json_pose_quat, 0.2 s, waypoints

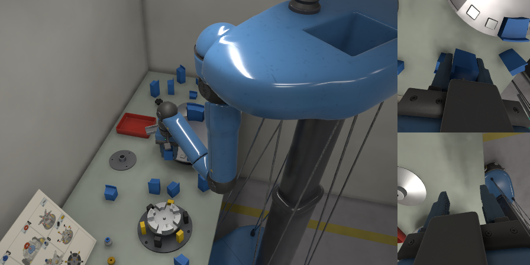R 540 -240 150, 0 0 -100, -74 -68 0, 56. L 340 241 150, 0 0 -100, -68 -73 0, 39. Base. Camera -512 697 1159, 60 -42 -68, -56 -83 2
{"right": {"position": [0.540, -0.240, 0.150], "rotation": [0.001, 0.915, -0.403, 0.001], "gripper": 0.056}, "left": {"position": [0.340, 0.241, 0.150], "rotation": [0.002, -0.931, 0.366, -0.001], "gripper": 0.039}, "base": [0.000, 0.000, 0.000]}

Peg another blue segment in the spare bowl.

{"right": {"position": [0.540, -0.240, 0.160], "rotation": [-0.002, 0.915, -0.403, 0.002]}, "left": {"position": [0.340, 0.241, 0.161], "gripper": 0.030}}
